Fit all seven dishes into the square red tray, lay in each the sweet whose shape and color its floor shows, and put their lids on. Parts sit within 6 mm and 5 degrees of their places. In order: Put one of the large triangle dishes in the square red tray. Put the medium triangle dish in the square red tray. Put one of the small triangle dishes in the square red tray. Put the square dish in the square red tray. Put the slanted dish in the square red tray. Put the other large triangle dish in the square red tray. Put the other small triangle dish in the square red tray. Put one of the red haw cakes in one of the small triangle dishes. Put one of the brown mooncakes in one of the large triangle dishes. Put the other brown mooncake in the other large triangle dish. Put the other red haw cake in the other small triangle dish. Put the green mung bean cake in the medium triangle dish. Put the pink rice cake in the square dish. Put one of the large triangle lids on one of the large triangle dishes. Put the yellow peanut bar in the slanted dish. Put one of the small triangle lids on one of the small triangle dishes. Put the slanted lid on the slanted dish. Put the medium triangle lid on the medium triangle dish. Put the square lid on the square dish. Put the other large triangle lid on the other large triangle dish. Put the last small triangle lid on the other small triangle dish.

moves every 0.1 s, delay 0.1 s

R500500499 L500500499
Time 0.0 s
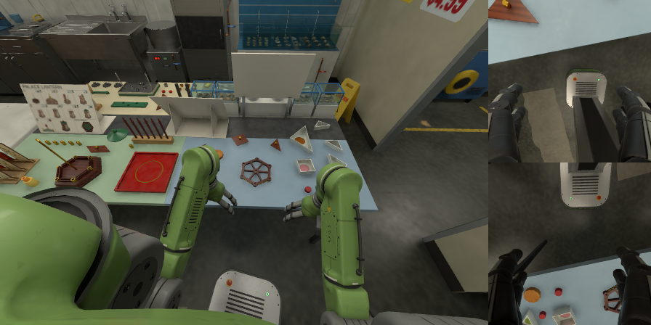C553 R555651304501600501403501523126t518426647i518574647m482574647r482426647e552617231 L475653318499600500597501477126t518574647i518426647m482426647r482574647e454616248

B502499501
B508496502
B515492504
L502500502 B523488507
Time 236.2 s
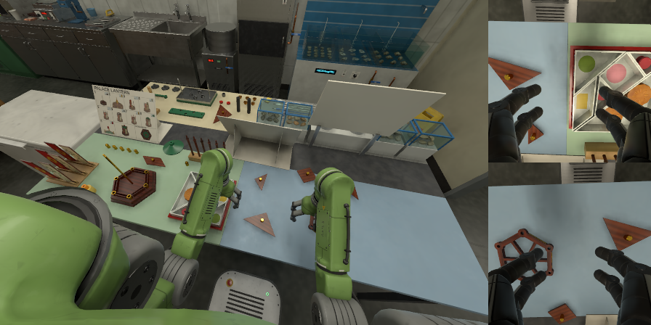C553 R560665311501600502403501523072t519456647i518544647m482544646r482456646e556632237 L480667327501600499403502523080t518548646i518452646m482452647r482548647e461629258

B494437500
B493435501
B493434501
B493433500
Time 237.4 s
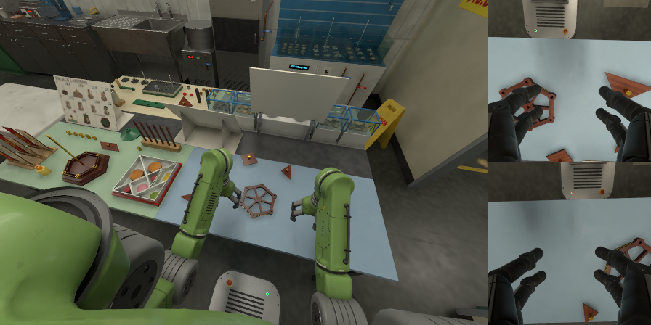C553 R560665311501600501403501523072t519456647i518544647m482544646r482456646e557632236 L480667327501600499403501523080t518548646i518452646m482452647r482548647e462629258

B493427500
B493427500
B492426501
B492427501
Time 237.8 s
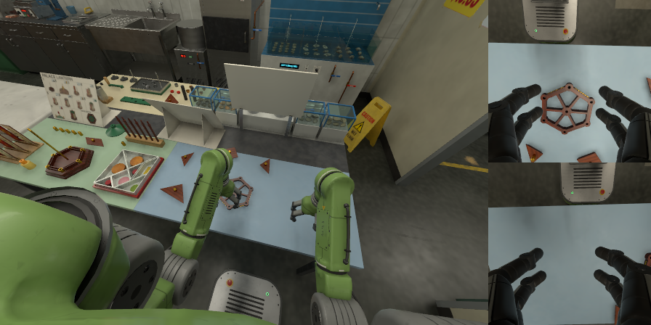C553 R560665311501600502403501523072t519456647i518544647m482544646r482456646e557632237 L480666327501600499403501523080t518548646i518452646m482452647r482548647e461629258

B492428501
B493428500
B493429500
B493429500
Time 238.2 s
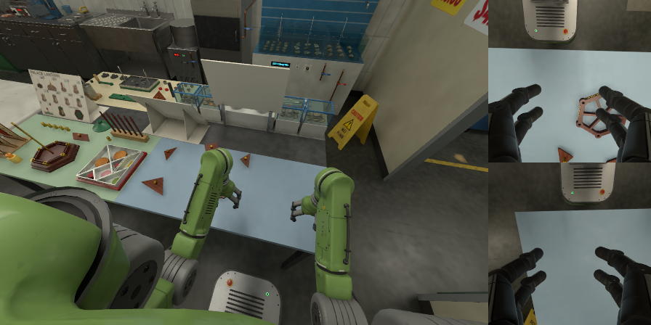C553 R560665311501600502403501523072t519456647i518544647m482544646r482456646e557632237 L480666327501600499403501523080t518548646i518452646m482452647r482548647e461629258

B492430500
B492431501
B493433501
B493433500
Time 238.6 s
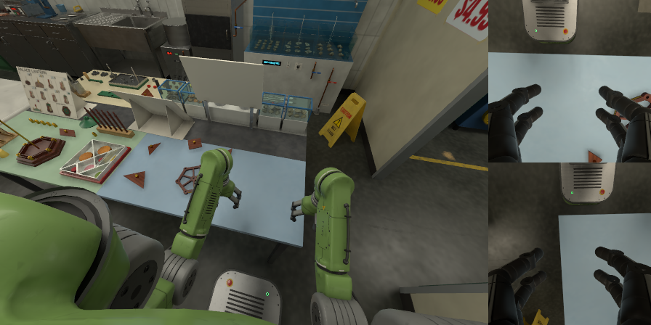C553 R560665311501600502403501523072t519456647i518544647m482544646r482456646e556632237 L480666327501600499403501523080t518548646i518452646m482452647r482548647e461629258

B493435500
B493436500
B494438501
B494439501
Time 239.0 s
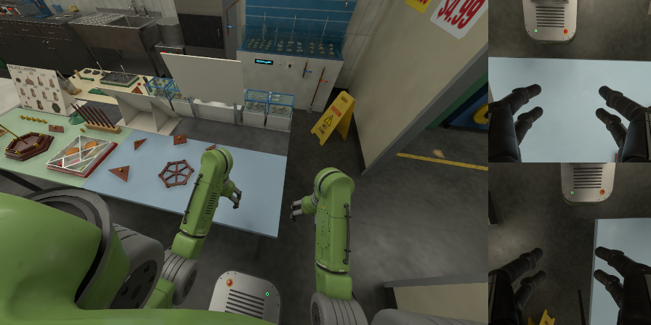C553 R560665311501600502403501523072t519456647i518544647m482544646r482456646e556632237 L480667327501600499403501523080t518548646i518452646m482452647r482548647e461629258

B494441500
B494443500
B494445500
B494447500
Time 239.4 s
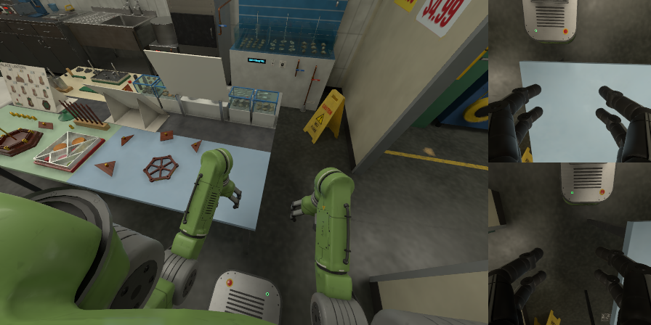C553 R560665311501600502403501523072t519456647i518544647m482544646r482456646e555632237 L480666327501600499403501523080t518548646i518452646m482452647r482548647e460629258

B495449500
B495452501
B495454501
B495457500
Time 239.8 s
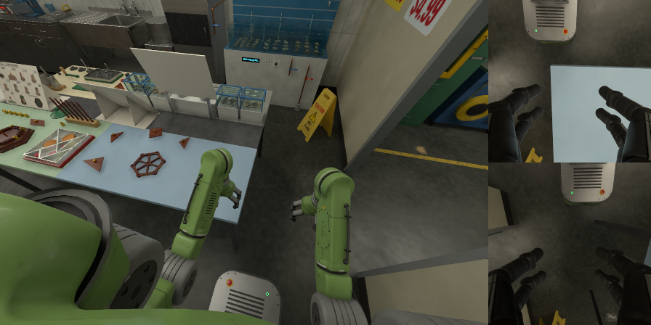C553 R560665311501600502403501523072t519456647i518544647m482544646r482456646e555632237 L480666327501600499403501523080t518548646i518452646m482452647r482548647e460629258

B496459500
B496461500
B496463500
B496467500
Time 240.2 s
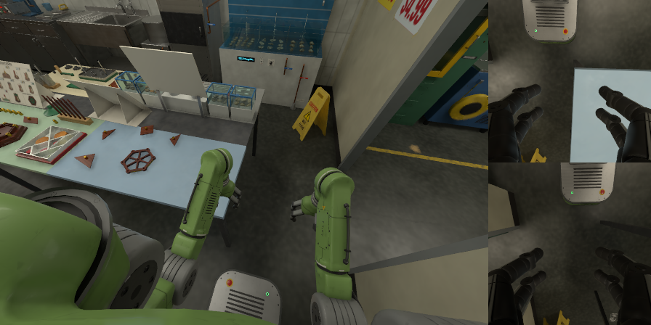C553 R560665311501600502403501523072t519456647i518544647m482544646r482456646e555632237 L480666327501600499403501523080t518548646i518452646m482452647r482548647e459629259

B497470500
B497472500
B498475500
B498478501
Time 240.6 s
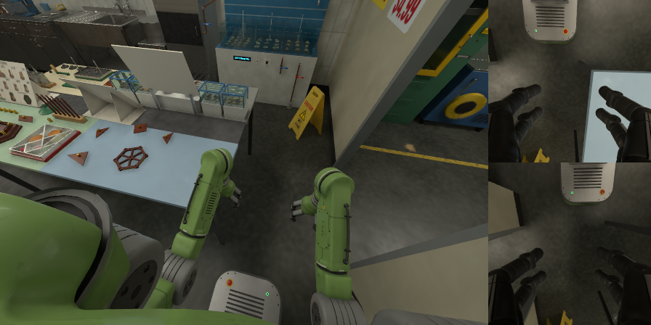C553 R560665311501600502403501523072t519456647i518544647m482544646r482456646e554632238 L480666327501600499403501523080t518548646i518452646m482452647r482548647e459629259

B498481500
B498484500
B499487500
B499490500
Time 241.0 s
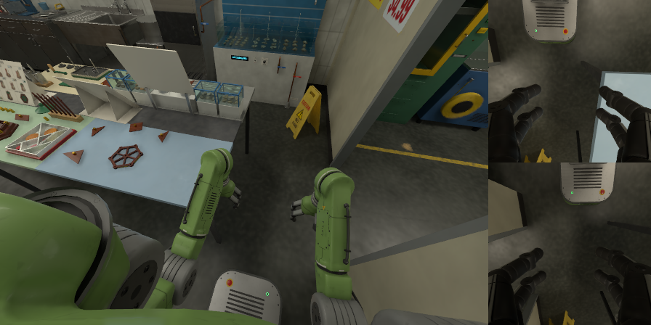C553 R560665311501600502403501523072t519456647i518544647m482544646r482456646e553632238 L480666327501600499403501523080t518548646i518452646m482452647r482548647e458629259

B499492500
hold
hold
hold
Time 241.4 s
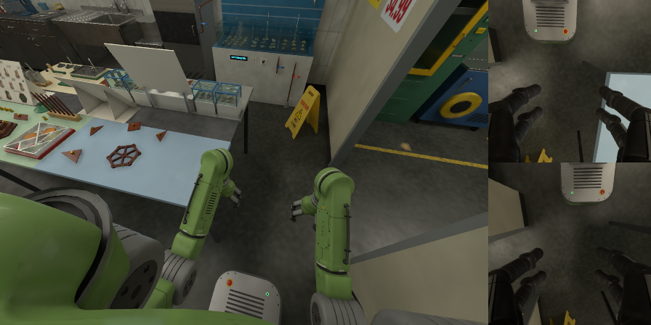C553 R560665311501600502403501523072t519456647i518544647m482544646r482456646e553632238 L480666327501600499403501523080t518548646i518452646m482452647r482548647e457629259

hold
B501500500
B503500500
B506500500
